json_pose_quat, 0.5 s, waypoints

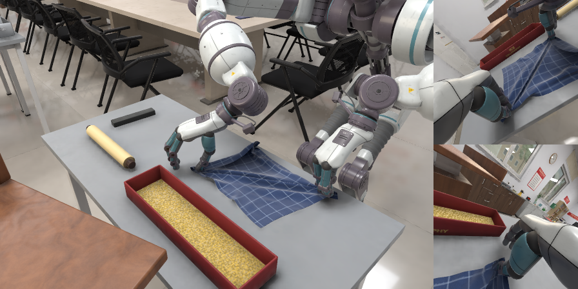R 877 -48 808, 19 -15 -97, 77 -60 24, 43, tips 21 26 153, 30 89 155, 6 89 154. L 677 261 808, 0 0 -100, -100 0 0, 0, tips 19 -49 154, 29 -63 155, 5 -60 154. Base. Camera 1303 580 1363, -54 -64 -55, -76 65 -2
{"right": {"position": [0.877, -0.048, 0.808], "rotation": [0.108, 0.892, 0.436, 0.053], "gripper": 0.043, "thumb": [0.021, 0.026, 0.153], "index": [0.030, 0.089, 0.155], "middle": [0.006, 0.089, 0.154]}, "left": {"position": [0.677, 0.261, 0.808], "rotation": [0.001, 0.707, -0.707, 0.000], "gripper": 0.000, "thumb": [0.019, -0.049, 0.154], "index": [0.029, -0.063, 0.155], "middle": [0.005, -0.060, 0.154]}, "base": [0.000, 0.000, 0.000]}

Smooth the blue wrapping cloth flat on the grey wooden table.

{"right": {"position": [0.883, -0.067, 0.805], "rotation": [0.111, 0.892, 0.436, 0.052], "thumb": [0.020, 0.026, 0.153], "index": [0.030, 0.090, 0.154]}, "left": {"position": [0.677, 0.261, 0.807], "rotation": [0.001, 0.707, -0.707, -0.001], "thumb": [0.025, -0.081, 0.141], "index": [0.028, -0.042, 0.145], "middle": [0.007, -0.052, 0.150]}}
